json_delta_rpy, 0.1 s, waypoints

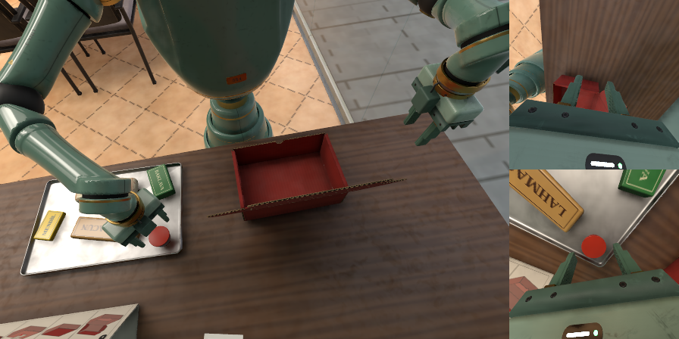R 480 -316 869, -1 0 -100, -56 83 1, 67. L 521 285 1041, -4 1 -100, 99 -14 -4, 43. Base. Camera 750 -112 1482, -49 11 -86, 31 95 -5

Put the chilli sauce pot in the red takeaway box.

{"right": {"position": {"x": 0.7, "y": 0.2, "z": -23.4}, "rotation": {"roll": 0.1, "pitch": 0.7, "yaw": -0.9}}, "left": {"position": {"x": 0.1, "y": 0.0, "z": -0.1}}, "base": {"forward": 0.1, "left": -0.2, "turn_left": 0.0}}
